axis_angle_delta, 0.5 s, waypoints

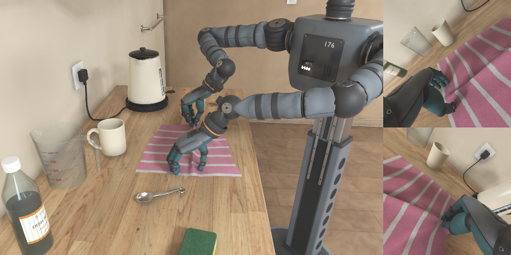R 362 -287 39, 0 0 -100, 68 -73 0, 0, tips 14 38 124, 21 49 125, 4 48 126, -12 47 122, -28 49 109. L 519 -119 15, 0 0 -100, -73 69 -1, 49, tips 15 -14 124, 21 -79 125, 4 -78 125, -12 -80 122, -27 -82 109. Camera 982 429 519, -58 -67 -47, -76 65 1

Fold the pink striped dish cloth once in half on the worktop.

right position: 0.0 0.0 0.0; thumb: 0.7 4.1 -2.3; index: -0.3 -2.3 -1.2; middle: 0.2 -1.3 -0.8; ring: 0.0 0.0 0.0; little: 0.1 0.0 0.0
left position: -0.1 0.1 -0.3; rotation: 0.80 0.60 0.05 0.4; gripper: 3.5; thumb: 0.0 -0.6 0.0; index: 0.0 0.8 0.0; middle: 0.0 0.9 0.0; ring: 0.0 1.0 0.0; little: 0.0 0.8 0.0
